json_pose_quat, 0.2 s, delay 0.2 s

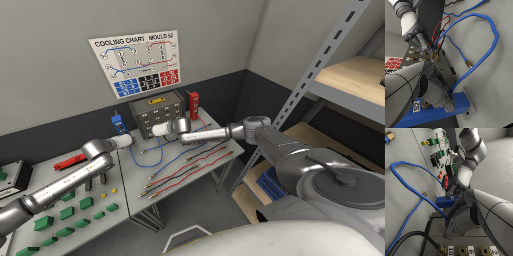R 698 20 110, 67 20 -72, -8 98 20, 0, tips 18 41 123, 19 62 124, 7 49 69, -11 46 61. L 703 196 82, 64 15 -75, -22 97 0, 0, tips 18 -40 122, 19 -61 124, 7 -49 68, -11 -47 60. Base. Camera 129 -25 713, 65 -22 -72, -32 -95 0
{"right": {"position": [0.698, 0.020, 0.110], "rotation": [0.359, -0.001, 0.927, 0.109], "gripper": 0.000, "thumb": [0.018, 0.041, 0.123], "index": [0.019, 0.062, 0.124], "middle": [0.007, 0.049, 0.069], "ring": [-0.011, 0.046, 0.061]}, "left": {"position": [0.703, 0.196, 0.082], "rotation": [0.351, -0.104, 0.930, 0.040], "gripper": 0.000, "thumb": [0.018, -0.040, 0.122], "index": [0.019, -0.061, 0.124], "middle": [0.007, -0.049, 0.068], "ring": [-0.011, -0.047, 0.060]}, "base": [0.000, 0.000, 0.000]}

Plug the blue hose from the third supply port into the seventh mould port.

{"right": {"position": [0.700, 0.020, 0.109], "rotation": [0.358, 0.000, 0.927, 0.109], "thumb": [0.019, 0.047, 0.121], "index": [0.020, 0.056, 0.122]}, "left": {"position": [0.707, 0.196, 0.081], "rotation": [0.352, -0.105, 0.929, 0.041], "thumb": [0.021, -0.065, 0.111], "index": [0.024, -0.038, 0.109], "middle": [0.007, -0.048, 0.069]}}
